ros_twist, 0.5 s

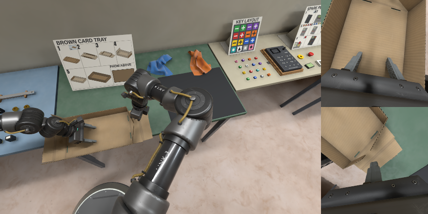R 528 -321 879, -3 9 -100, 90 -42 -7, 0. L 487 -65 798, 6 -56 -83, -99 -11 0, 69. Base. Camera 185 -362 1606, 47 -9 -88, -12 -99 4

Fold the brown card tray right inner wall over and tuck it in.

right_twist: {linear: {x: -0.061, y: -0.079, z: -0.011}, angular: {x: 0.22, y: 0.13, z: -0.62}}
right_gripper: {position: 0.000}
left_twist: {linear: {x: 0.000, y: 0.000, z: 0.000}, angular: {x: 0.00, y: 0.00, z: 0.00}}
left_gripper: {position: 0.070}
cmd_vel: {linear: {x: 0.000, y: 0.000}, angular: {z: 0.000}}
